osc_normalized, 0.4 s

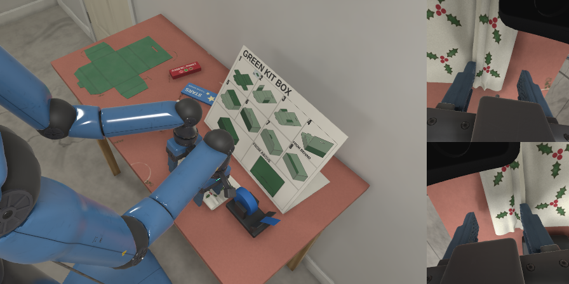R 426 -101 31, -18 0 -98, 98 3 -18, 60. L 425 27 32, -17 0 -99, -98 -2 17, 60. Camera 164 -470 919, 36 46 -81, 79 -61 0

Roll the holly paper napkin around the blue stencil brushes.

[0.048, -0.001, -0.019, 0.000, 0.000, 0.000, -0.27, 0.046, -0.002, -0.022, 0.000, 0.000, 0.000, -0.28]
